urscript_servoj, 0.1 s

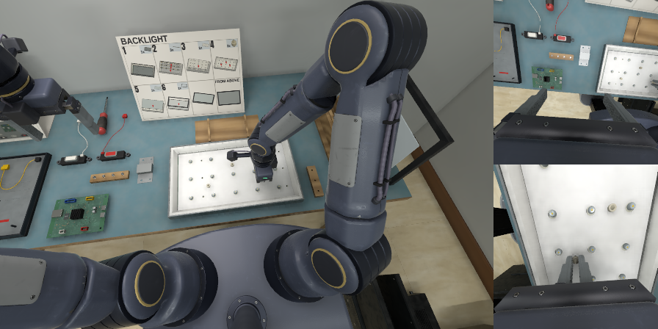R joints -20 44 -5 124 -41 25 -33, 351 -102 42, -1 0 -100, 100 -1 -1, 11. L joints 2 3 -5 94 -20 81 -4, 388 339 334, 0 0 -100, 0 -100 0, 110. Torso joints 541. Base. Head -8 62. Camera 36 -9 736, 47 -7 -88, -15 -99 0
servoj([-0.3513, 0.7628, -0.0806, 2.1555, -0.7194, 0.4310, -0.5829]) # right
rq_move(230) # right
servoj([0.0318, 0.0568, -0.0884, 1.6455, -0.3474, 1.4063, -0.0683]) # left
rq_move(0) # left
set_torso([0.541])
set_base([0.000, 0.000, 0.0000])
set_head([-0.1483, 1.0792])

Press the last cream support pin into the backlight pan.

servoj([-0.3506, 0.7730, -0.0875, 2.1547, -0.7255, 0.4202, -0.5802]) # right
rq_move(240) # right
set_base([0.000, 0.000, -0.0001])
